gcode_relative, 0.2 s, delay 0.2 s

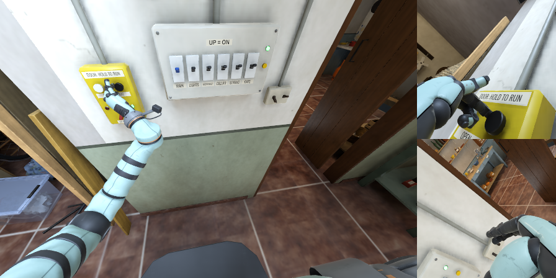R 291 -399 1501, 81 59 -7, 52 -76 -38, 81, tips 13 -10 103, 18 89 104, 3 90 105. L 589 211 1298, 97 13 22, 24 -79 -56, 0, tips 41 -74 76, 12 -54 107, 5 -37 62. Camera 87 -15 1501, 71 -12 -69, -16 -99 0

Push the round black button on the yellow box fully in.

T1 G91 G1 X-0.5 Y-0.1 Z-0.1
T2 G91 G1 X0.8 Y0.1 Z-0.5
T2 M100 (thumb) -1.0 2.0 -1.0
T2 M100 (index) 0.0 2.9 -0.9
